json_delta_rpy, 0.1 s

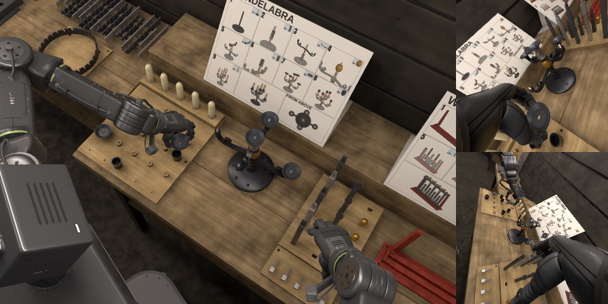R 471 -225 324, 0 0 -100, 44 90 0, 81, tips 13 -10 103, 18 89 104, 3 89 105, -11 90 102, -24 88 86. L 426 242 165, 0 0 -100, -99 12 0, 45, tips 13 -11 105, 20 -68 105, 5 -68 105, -8 -36 47, -18 -35 43. Base. Camera 188 -290 1190, 28 37 -89, 80 -59 1

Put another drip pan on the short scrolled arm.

{"right": {"position": {"x": 0.2, "y": -0.3, "z": -0.1}}, "left": {"position": {"x": 13.1, "y": -19.7, "z": 6.0}, "rotation": {"roll": 0.1, "pitch": -0.4, "yaw": 0.9}, "grip": 0.37}}
